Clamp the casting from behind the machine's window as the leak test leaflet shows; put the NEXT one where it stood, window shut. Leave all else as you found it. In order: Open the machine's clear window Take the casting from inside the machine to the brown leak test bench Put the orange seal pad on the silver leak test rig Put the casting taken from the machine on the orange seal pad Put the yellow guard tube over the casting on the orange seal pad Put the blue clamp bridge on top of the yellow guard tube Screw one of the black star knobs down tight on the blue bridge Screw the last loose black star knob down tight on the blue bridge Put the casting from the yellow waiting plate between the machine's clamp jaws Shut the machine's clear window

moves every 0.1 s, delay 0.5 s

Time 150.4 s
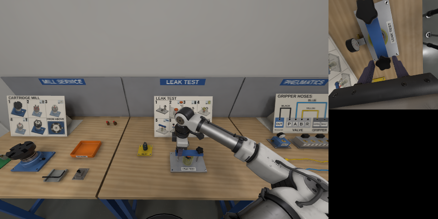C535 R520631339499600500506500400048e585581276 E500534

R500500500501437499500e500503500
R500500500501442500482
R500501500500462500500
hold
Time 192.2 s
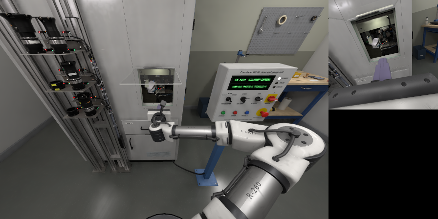C535 R493588385499512599600500501000e573556290 E500535

R493463473499500500500e507496486
R492453466e507495484
R492453466499500500500e504488484
R492454467499500500500e503491487
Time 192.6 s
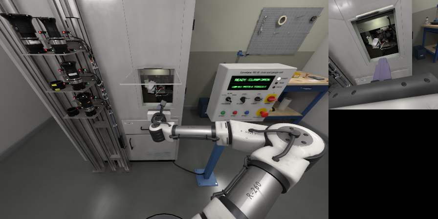C535 R493588385499512599600500501000e573556290 E500534

R492452468499500499500e501492492
R493450472498500500500e498489493
R494448478498501500500e496489499
R497445489497501500500e493492506
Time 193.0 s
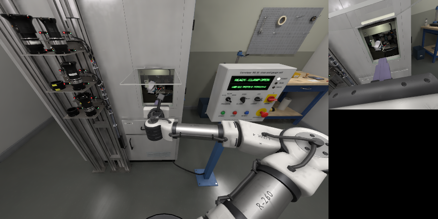C535 R491574375499513599600500501000e575555286 E500534

R498447501496500500500e491489508
R500459522e489490512
R500476538498500500500e488506526
R500499542e491518529
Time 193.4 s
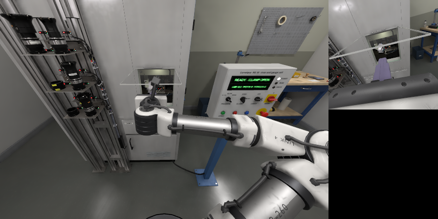C535 R488554362499516599600500501000e576551282 E500534

R500518534
R500531518502500500500
R500539505
R500547502503500500500
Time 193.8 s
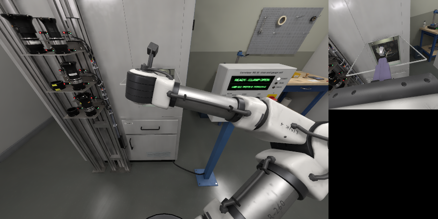C535 R487535366500520598600500500000e573547285 E500534

R500553504504500500500
R500557508504500500500
R500557511504500500500
R500555516505500500500
